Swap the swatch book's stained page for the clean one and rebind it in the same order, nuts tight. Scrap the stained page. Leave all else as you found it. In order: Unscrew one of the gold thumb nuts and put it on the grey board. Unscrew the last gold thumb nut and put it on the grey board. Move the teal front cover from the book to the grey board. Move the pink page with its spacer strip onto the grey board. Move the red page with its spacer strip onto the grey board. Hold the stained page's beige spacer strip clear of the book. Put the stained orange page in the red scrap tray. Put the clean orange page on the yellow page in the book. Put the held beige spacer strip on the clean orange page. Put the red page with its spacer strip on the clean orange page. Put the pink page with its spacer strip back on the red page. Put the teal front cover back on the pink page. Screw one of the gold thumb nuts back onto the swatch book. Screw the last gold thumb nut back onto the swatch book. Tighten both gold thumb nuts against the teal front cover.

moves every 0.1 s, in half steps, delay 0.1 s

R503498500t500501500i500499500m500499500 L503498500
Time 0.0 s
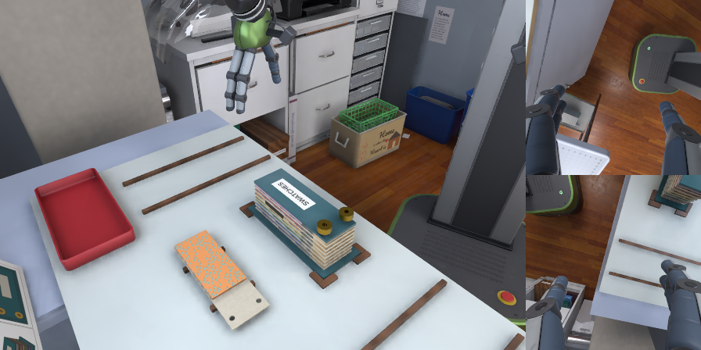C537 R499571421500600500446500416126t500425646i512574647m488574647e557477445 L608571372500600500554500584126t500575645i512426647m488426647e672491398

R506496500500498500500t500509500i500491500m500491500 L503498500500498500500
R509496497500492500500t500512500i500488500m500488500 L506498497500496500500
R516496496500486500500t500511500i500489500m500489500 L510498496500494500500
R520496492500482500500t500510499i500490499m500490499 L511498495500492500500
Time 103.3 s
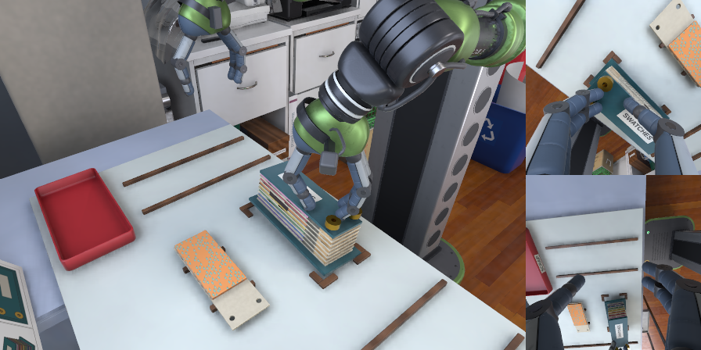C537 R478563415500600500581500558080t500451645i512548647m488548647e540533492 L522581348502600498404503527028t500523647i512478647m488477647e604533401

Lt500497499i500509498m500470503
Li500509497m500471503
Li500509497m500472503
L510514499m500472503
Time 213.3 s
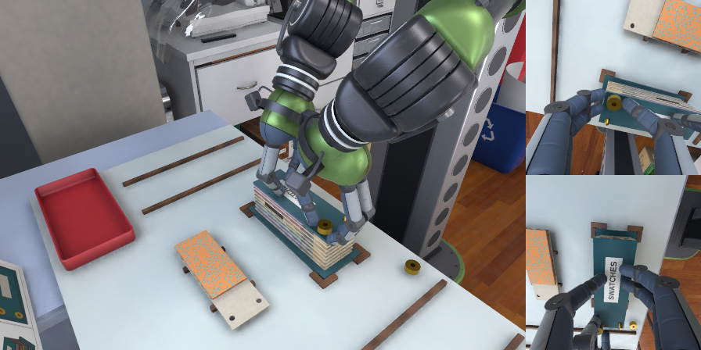C537 R510585365500600500569500572017t500483645i512516646m488517646e534495457 L522584341500600500434500575023t500521646i512481646m488480647e590499387

L500498503501604499500
L500498503501598499500
L500496503501570499500
hold
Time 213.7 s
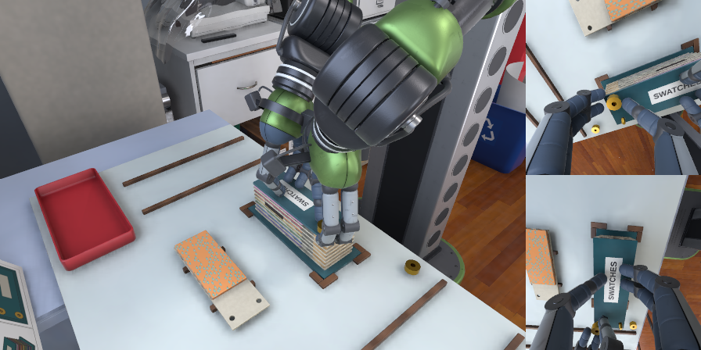C537 R510585365500600500569500572017t500483645i512516646m488517646e534495457 L522584341500600500492500600023t500521646i512481646m488480647e581497379

hold
hold
hold
Lt500495500i500504500m500506500
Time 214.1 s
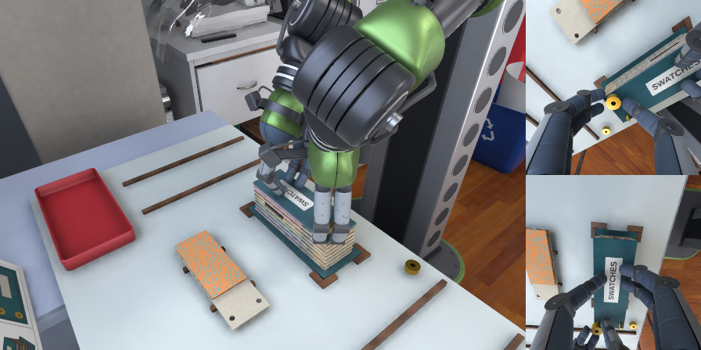C537 R510585365500600500569500572017t500483645i512516646m488517646e534495457 L521584341500600501507499600023t500521646i512481646m488480647e579496378

hold
Lt500495500i500504500m500506500
Lt500500499i500504500m500506499
Lt500500499i500504500m500506499
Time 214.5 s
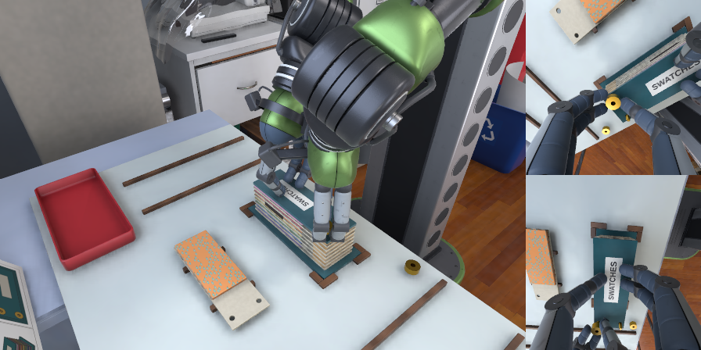C537 R510585365500600500569500572017t500483645i512516646m488517646e534495457 L521584341501600501507499600015t500517646i512484646m488486647e579496378

L500500500i500505500m500505500
Lt500499500i500501500m500501500
Lt500494499i500502499m500502499
L501500501499482501500t500490497i500504498m500504498
L501500501499446501500t500489496i500506497m500506497
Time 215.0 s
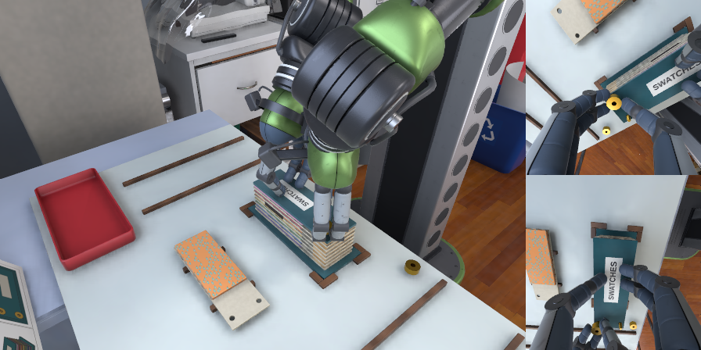C537 R510585365500600500569500572017t500483645i512516646m488517646e534495457 L521584341500600500507499600013t500518646i512487647m488489647e579495378

L501498501499416501500
L501498501500400500500t500490496i500506498m500507497
L500498500500394500500
L500498500500394500500m500506498
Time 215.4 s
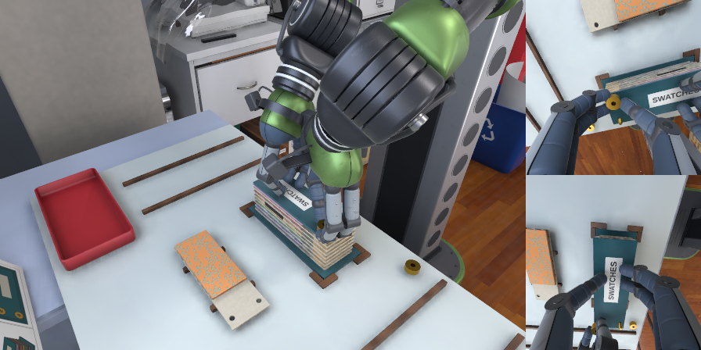C537 R510585365500600500569500572017t500483645i512516646m488517646e534495457 L522584341500600500466500594011t500517645i512487646m488490646e585498382

L500498500499394501500
L501498499499394501500
L501498499499392501500
L501498499499392501500
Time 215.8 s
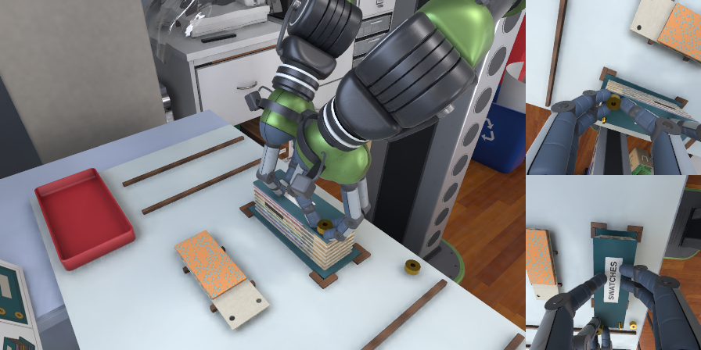C537 R510585365500600500569500572017t500483645i512516646m488517646e534495457 L521584341501600500416500554011t500517645i512488646m488490646e593500390

L501498499499394501500
L503498500499394501500
L503498500499414501500
L503498500497448503500
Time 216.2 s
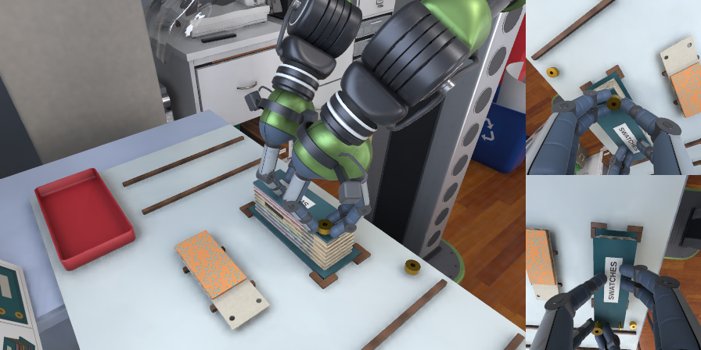C537 R510585365500600500569500572017t500483645i512516646m488517646e534495457 L522584341501600501400501491011t500517645i512488646m488490646e600501397

hold
L503498500497494500500
hold
hold
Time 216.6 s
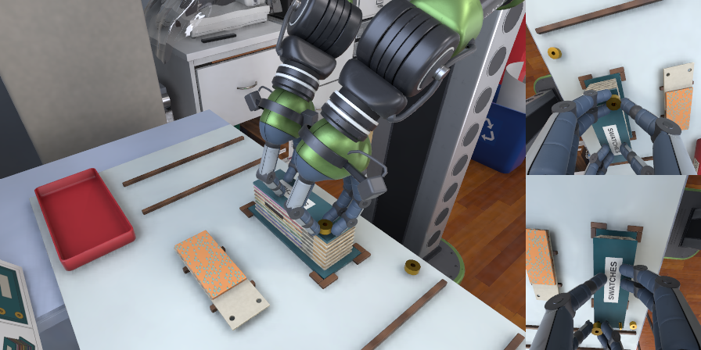C537 R510585365500600500569500572017t500483645i512516646m488517646e534495457 L521584341499600501405500469011t500517645i512489646m488490646e602501399

hold
L501498501500500500500
hold
hold
hold
L501498501
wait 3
Lt500493498i500503499m500504498
Lt500498500i500501500m500501500
Lt500501500i500499500m500499500
Lt500502500i500498500m500498500
Lt500503500i500497500m500497500
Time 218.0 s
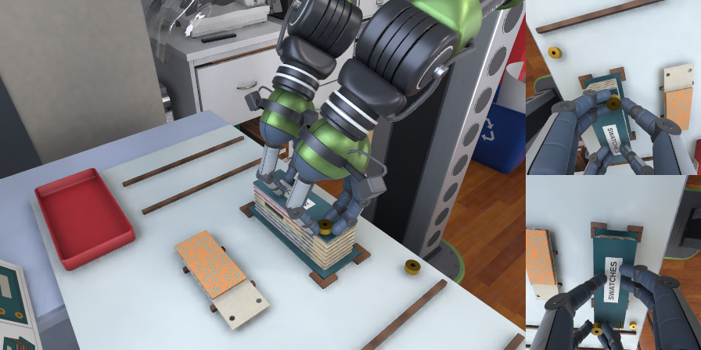C537 R510585365500600500569500572017t500483645i512516646m488517646e534495457 L521584341500600501405500469013t500518646i512487646m488489647e602501399

Lt500503500i500496500m500496500
hold
Lt500501500i500496500m500494500
Lt500499500
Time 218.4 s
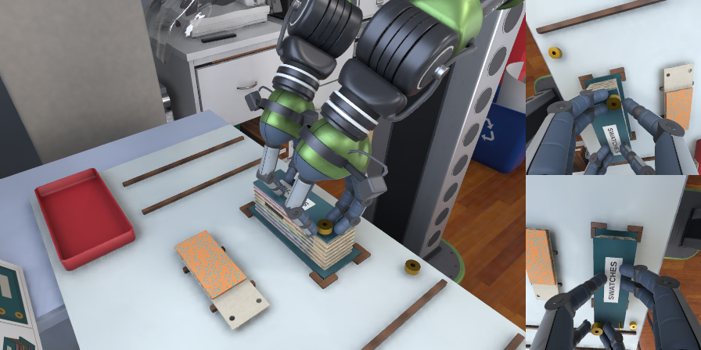C537 R510585365500600500569500572017t500483645i512516646m488517646e534495457 L522584341500600501405500469020t500521646i512484646m488485646e602501399

Lt500499500i500497500
L500500503500508500500
L501500501499540499500m500499500
L503500500499574499500
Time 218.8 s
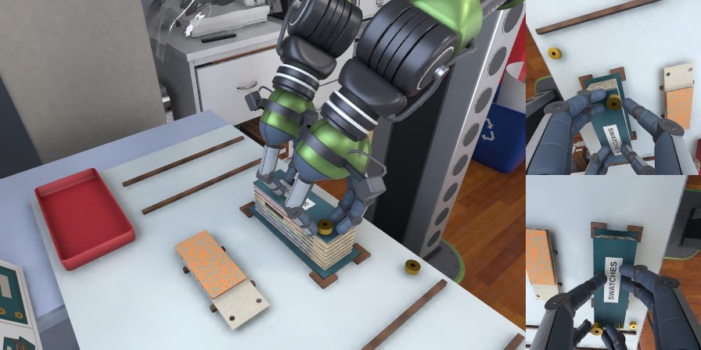C537 R510585365500600500569500572017t500483645i512516646m488517646e534495457 L522584341500600501404500472023t500521646i512481646m488481646e602501399

L501498499500598500500
L499498499501604501500
L499498499501606501500
L500498500501606501500
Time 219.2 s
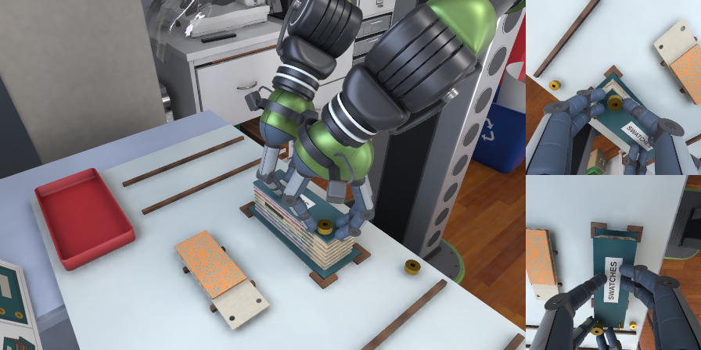C537 R510585365500600500569500572017t500483645i512516646m488517646e534495457 L522584341501600500404501528024t500521646i512480646m488480647e597501395

L499498501500606500500
L499498501500606500500
L499498501500606500500
L500496500501604499500
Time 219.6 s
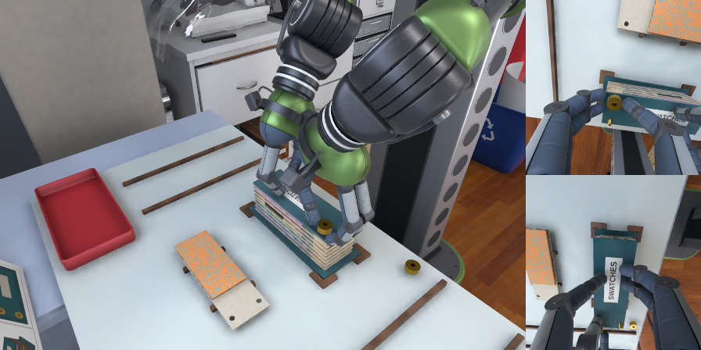C537 R510585365500600500569500572017t500483645i512516646m488517646e534495457 L522584341500600499441500581023t500521646i512480646m488480647e590499387

L501496501501604499500
L500498503501596499500
L500498503501566499500
hold
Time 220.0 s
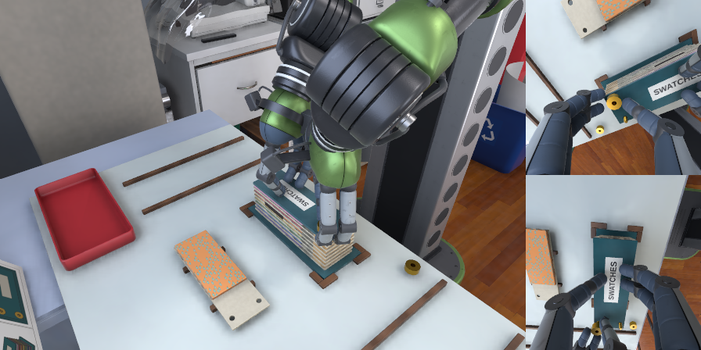C537 R510585365500600500569500572017t500483645i512516646m488517646e534495457 L522584341500600500499500600023t500521646i512480646m488480647e581497379

hold
hold
Lt500499500m500501500
Lt500495500i500504500m500505500
Lt500495500
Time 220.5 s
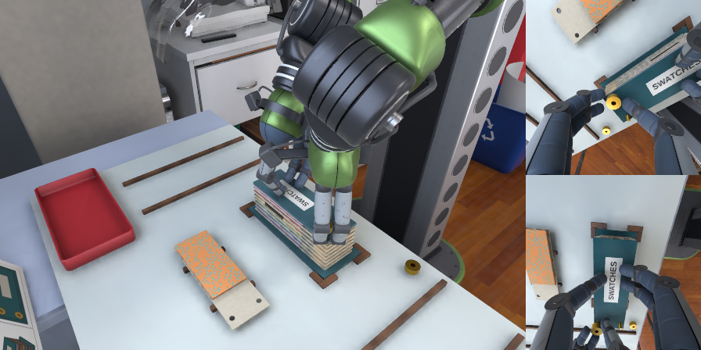C537 R510585365500600500569500572017t500483645i512516646m488517646e534495457 L522584341500600500507500600023t500521646i512480646m488480647e579496378

Lt500495500i500504500m500505500
Lt500500499i500504500m500505500
Lt500501499i500504500m500505500
Li500504500m500505500
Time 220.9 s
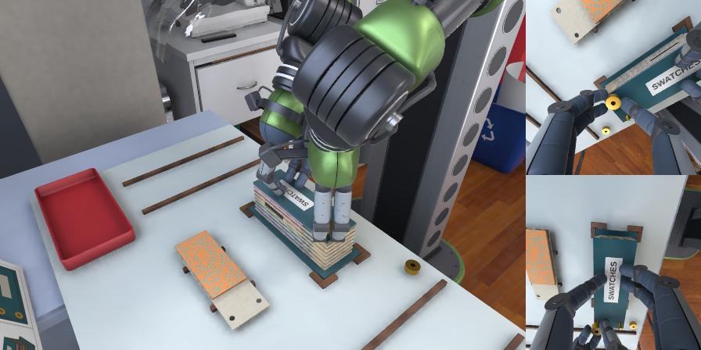C537 R510585365500600500569500572017t500483645i512516646m488517646e534495457 L522584341501600500507500600015t500518646i512485646m488486647e579496378

Li500504500m500505500
Li500505500m500505500
Lt500498499i500501499m500501499
Lt500494498i500503498m500503498
L500500503500478500500t500491497i500505497m500505497
L500498503499444501500t500490497i500507497m500506497
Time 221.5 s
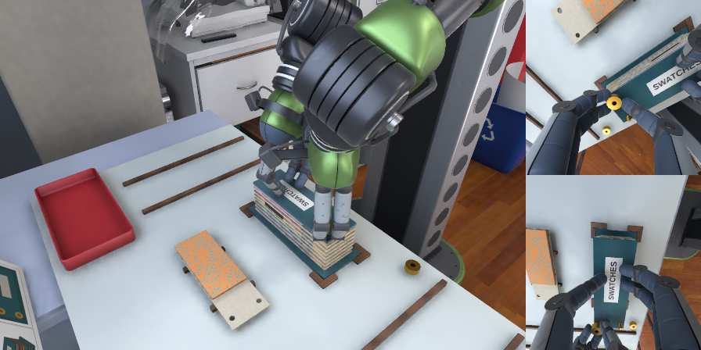C537 R510585365500600500569500572017t500483645i512516646m488517646e534495457 L522584341500600500507500600012t500519645i512488646m488490647e579496378

L501498501499414501500t500492497
L501498501500398500500i500506498
L500498500500394500500m500506498
L500498500500394500500
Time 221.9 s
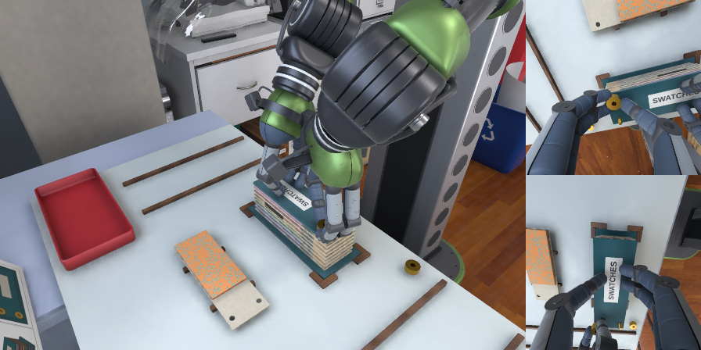C537 R510585365500600500569500572017t500483645i512516646m488517646e534495457 L522584341501600500464500593010t500517645i512489646m488491646e585498382

L501498501499394501500
L501498501499394501500
L500498500499396501500
L500498500499396501500
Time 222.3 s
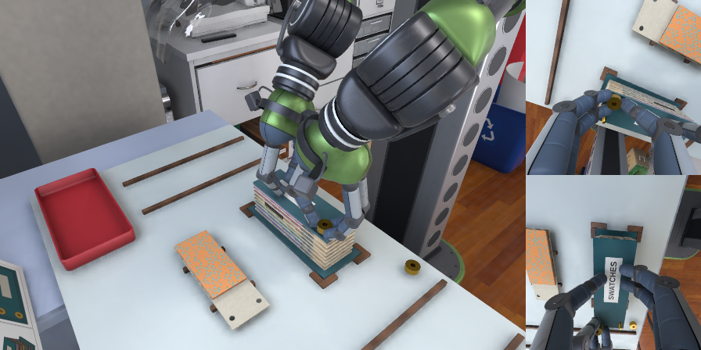C537 R510585365500600500569500572017t500483645i512516646m488517646e534495457 L522584341501600501414501552010t500518645i512489646m488492646e593500390

L500498500499396501500
L500498500497394500500
L500498500497418500500
L500498500497452503500
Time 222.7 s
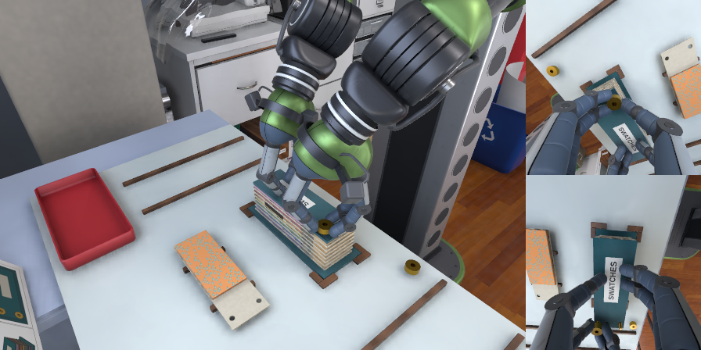C537 R510585365500600500569500572017t500483645i512516646m488517646e534495457 L522584341501600502401501489010t500518645i512490645m488492646e600501397

hold
hold
hold
L501498499499502499500i500504499
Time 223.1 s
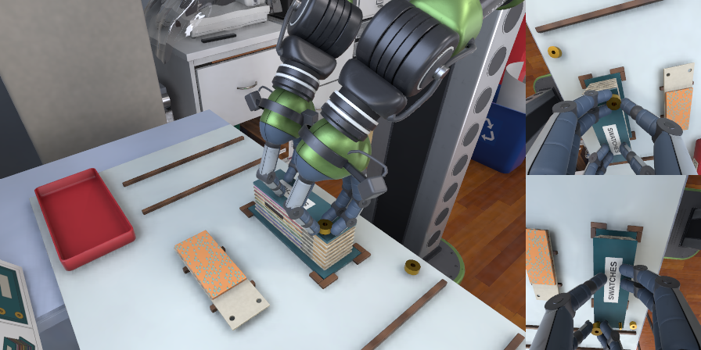C537 R510585365500600500569500572017t500483645i512516646m488517646e534495457 L521584341499600501405499468010t500517644i512489646m488491646e602501399

Lt500496499i500502499m500503499
Lt500501500i500500499m500499500
Lt500502500i500499500m500498500
Lt500503500i500497500m500497500
Lt500504500i500496500m500497500
Lt500502500i500497500
Lt500499500m500498500
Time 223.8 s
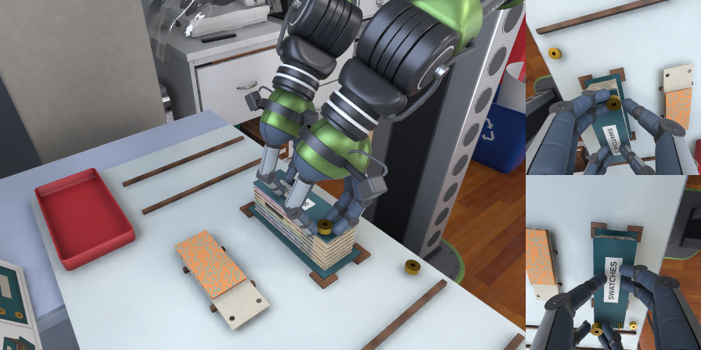C537 R510585365500600500569500572017t500483645i512516646m488517646e534495457 L522584341500600500405500469018t500521645i512486646m488487647e602501399

Lt500497500m500499499
L503500503499522499500
L501500501500558500500
L500498503500588500500
L499498501500602500500
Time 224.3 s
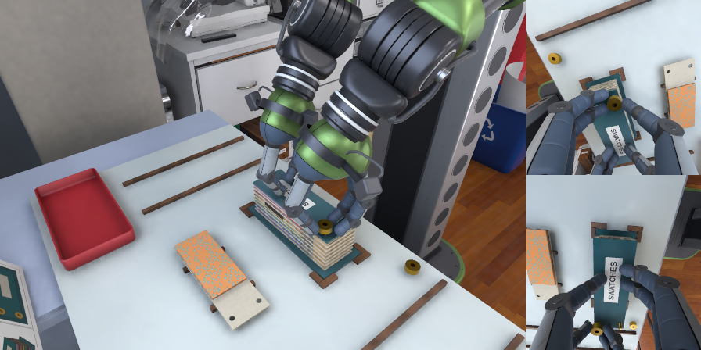C537 R510585365500600500569500572017t500483645i512516646m488517646e534495457 L522584341500600500402500482017t500520645i512485646m488486646e601501398

L500498503500606500500
L500498500501606501500t500498499
L500498500501606501500
L499498501501606501500
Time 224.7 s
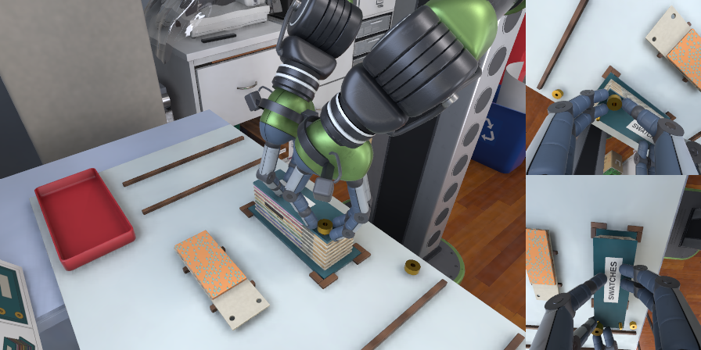C537 R510585365500600500569500572017t500483645i512516646m488517646e534495457 L522584341500600499410501544017t500519645i512485646m488486646e595501392

L501498501501606499500
L501498501501604499500
L501498501501604499500
L500498503501604499500
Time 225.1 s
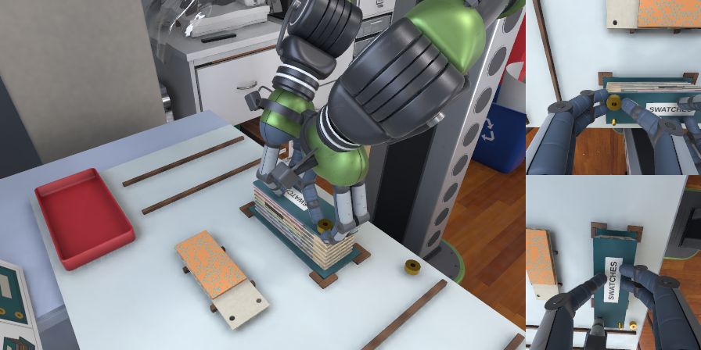C537 R510585365500600500569500572017t500483645i512516646m488517646e534495457 L522584341500600500455500589016t500519644i512485646m488486646e587498383

L500498503501582499500i500499500m500499501
L500498503501548499500
hold
hold
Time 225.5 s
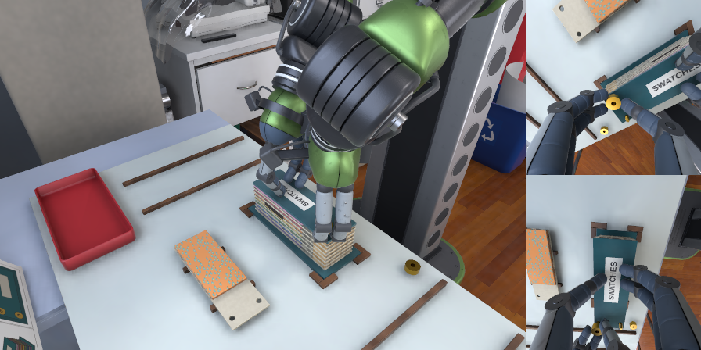C537 R510585365500600500569500572017t500483645i512516646m488517646e534495457 L522584341500600500505500600017t500519644i512484646m488485646e580496378

hold
Lt500500501
Lt500498501i500503501m500505500
hold
Lt500501501i500504501m500505500
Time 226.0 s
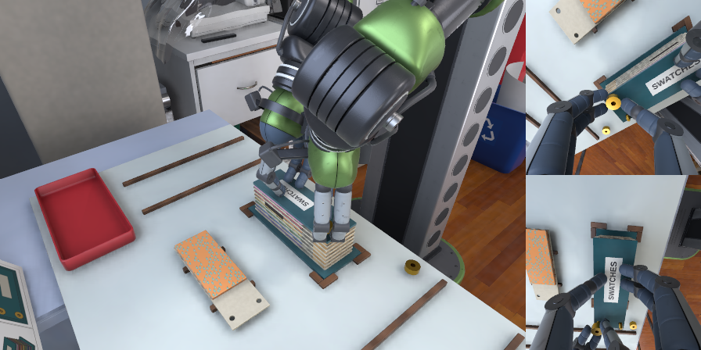C537 R510585365500600500569500572017t500483645i512516646m488517646e534495457 L522584341500600501507499600016t500518645i512484646m488486647e579496378

Li500505500m500501500
Lt500498499i500502499m500502499
Lt500493498i500504498m500505498
L500500503499492501500t500492497m500506498
L501498501499460501500i500505498
L500498500500426500500
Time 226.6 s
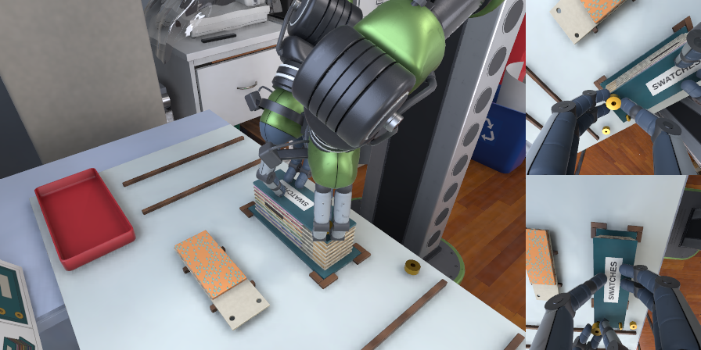C537 R510585365500600500569500572017t500483645i512516646m488517646e534495457 L522584341500600500506500600012t500517645i512487647m488489647e579496378

L500498500500404500500
L500498500500396500500t500493498
L500498500499394501500
L500498500499394501500t500491497i500505498m500505498
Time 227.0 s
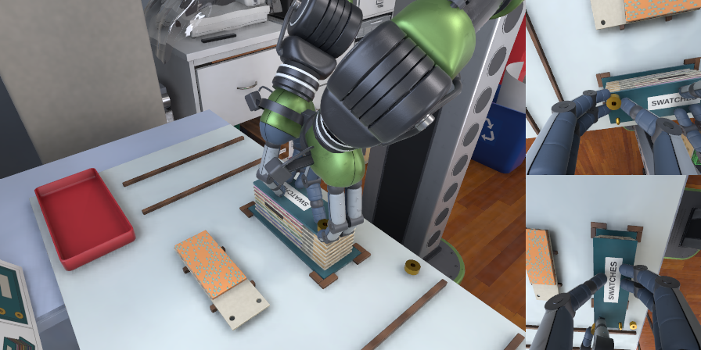C537 R510585365500600500569500572017t500483645i512516646m488517646e534495457 L522584341501600500456500590012t500518645i512487646m488490647e586498383

L500498500499394501500t500490497i500506498
L500498500499396501500m500506498
L500498500499396501500
L501498499497396500500
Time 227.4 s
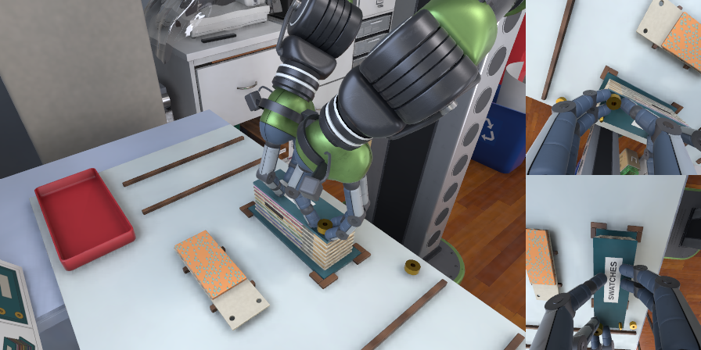C537 R510585365500600500569500572017t500482645i512516646m488517646e534495457 L522584341501600501411500545011t500517645i512488646m488490646e594501391

L501498499497394500500
L501498499497402500500
L501498499497434503500
hold
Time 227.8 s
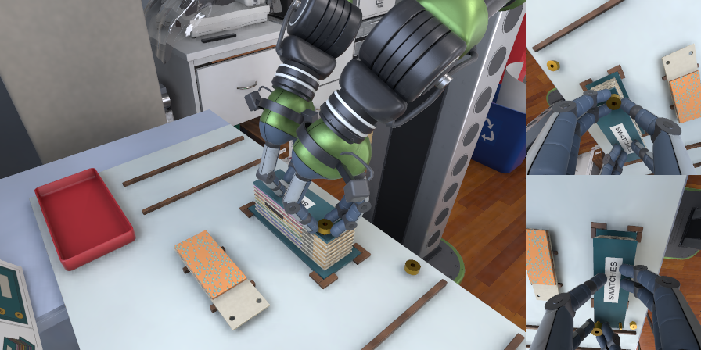C537 R510585365500600500569500572017t500483645i512516646m488517646e534495457 L521584341501600501402501482011t500518645i512488646m488491647e600501398

hold
hold
hold
L501498501500500500500
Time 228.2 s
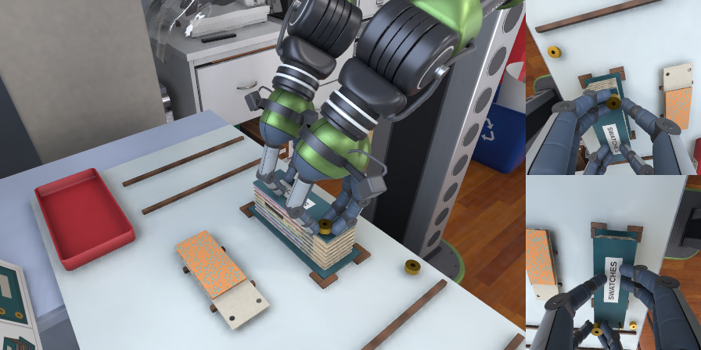C537 R510585365500600500569500572017t500483645i512516646m488517646e534495457 L521584341499600501405499469011t500517645i512488647m488490647e602501399

hold
hold
hold
L501498501500500500500
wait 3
Lm500505498
Lt500496499i500503499m500502499
Lt500501500i500499500m500499500
Lt500502500i500498500m500498500
Lt500503500i500497500m500497500
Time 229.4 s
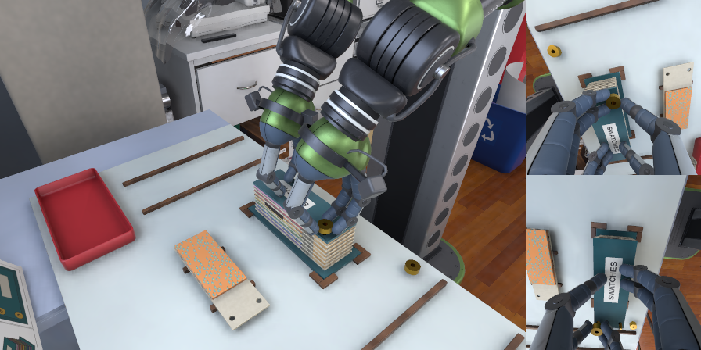C537 R510585365500600500569500572017t500483645i512516646m488517646e534495457 L521584341499600501405499468013t500518646i512486647m488489647e602501399

Lt500504500i500496500m500496500
Lt500504500i500495500m500490500
Lt500502500
Lt500499500m500495500
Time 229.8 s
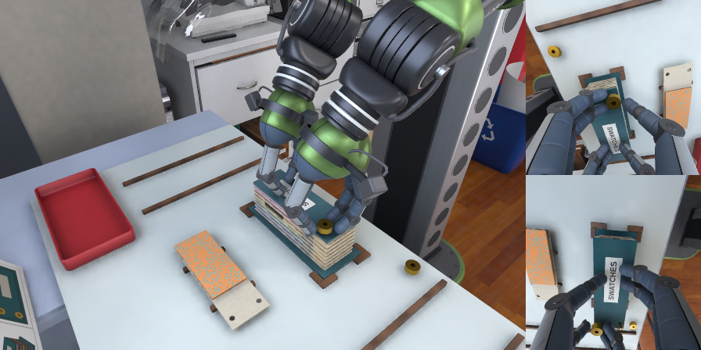C537 R510585365500600500569500572017t500483645i512516646m488517646e534495457 L521584341499600501405499468023t500522646i512482647m488483647e602501399

hold
hold
L501500501497528497500
L503500500497564497500
L503500497499592499500
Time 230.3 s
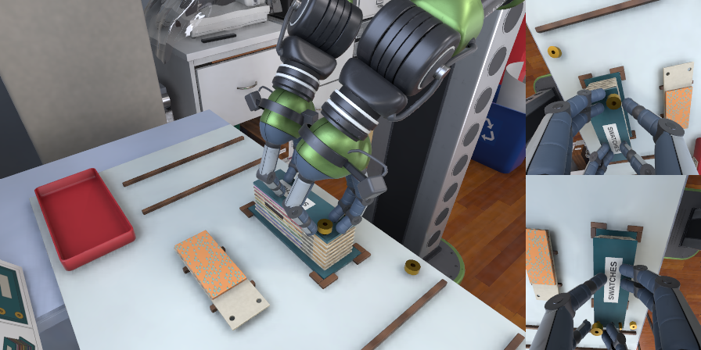C537 R510585365500600500569500572017t500483645i512516646m488517646e534495457 L522584341499600501404500472024t500521646i512480647m488480647e602501399

L500498497500602500500
L499498499501604501500
L499498501501606501500
L499498501501606501500
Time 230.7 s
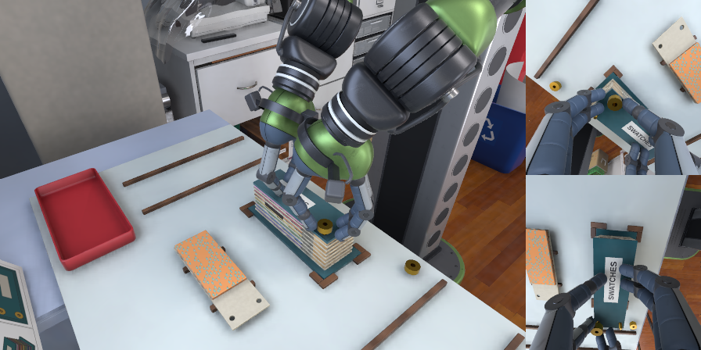C537 R510585365500600500569500572017t500483645i512516646m488517646e534495457 L522584341501600500405501530024t500521646i512480647m488480647e596501394

L499498501500606500500
L500498500500606500500
L501498501500606500500
L501498501501604499500
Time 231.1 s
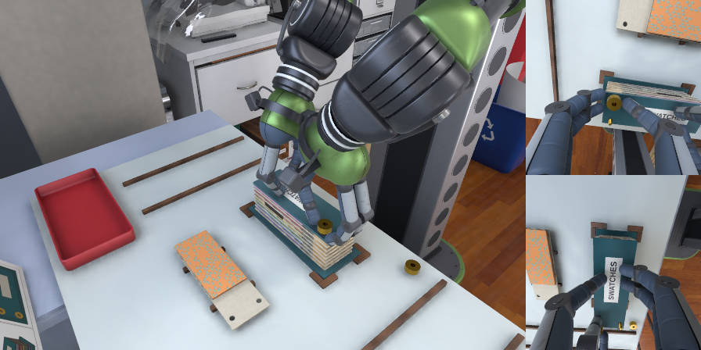C537 R510585365500600500569500572017t500483645i512516646m488517646e534495457 L521584341500600499443500582024t500521646i512480647m488480647e589499385

L500498503501604499500
L499498501501578499500
L500498503501544499500
hold
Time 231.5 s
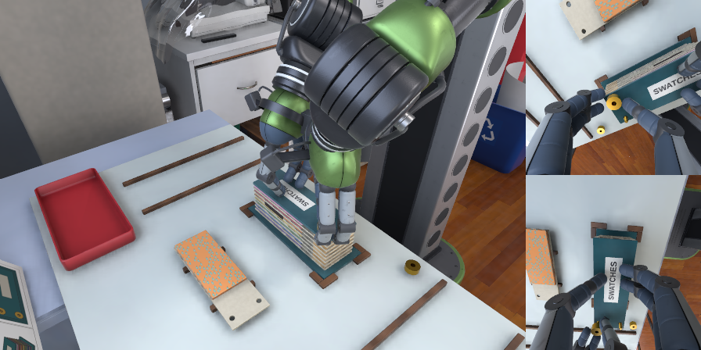C537 R510585365500600500569500572017t500483645i512516646m488517646e534495457 L521584341500600500500500600024t500521646i512480647m488480647e580496379

L501498501
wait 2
Lt500498500i500502500m500502500
Lt500495500i500506500m500506500
Lt500495500
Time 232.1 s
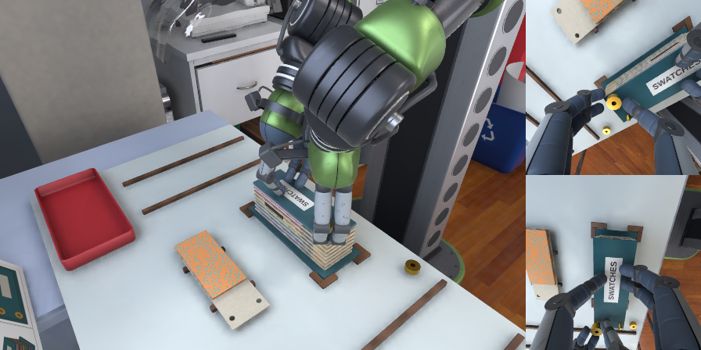C537 R510585365500600500569500572017t500483645i512516646m488517646e534495457 L522584341500600500507500600023t500521646i512481647m488480647e579496378

Lt500495500i500506500m500506500
Lt500500499i500506500m500506500
Li500506500m500506500
Li500501499m500506499
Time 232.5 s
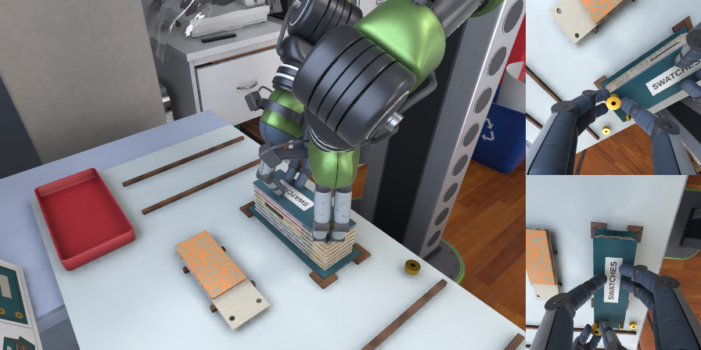C537 R510585365500600500569500572017t500483645i512516646m488517646e534495457 L522584341500600500507499600014t500518646i512487647m488487647e579496378

Lm500506500
Lt500498499i500504498m500502499
L500498503500474500500t500494498i500507498m500503498
L500498503500438500500t500493498i500508498m500505497
L500498503500410500500
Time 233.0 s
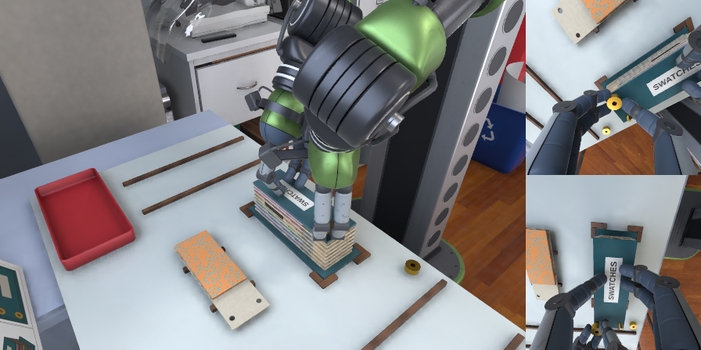C537 R510585365500600500569500572017t500483645i512516646m488517646e534495457 L521584341500600500503500600012t500519645i512489647m488491647e579496378

L501498501499398501500
L501498501499396501500
L500498503499396501500
L500498503500394500500t500493498i500505498
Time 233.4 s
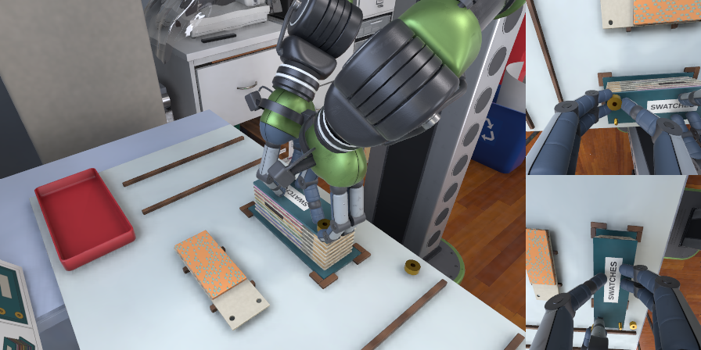C537 R510585365500600500569500572017t500483645i512516646m488517646e534495457 L522584341501600500447500585010t500518645i512490647m488491646e587499384

L500498503500394500500
L501498501499394501500
L501498501499396501500
L500498500499396501500
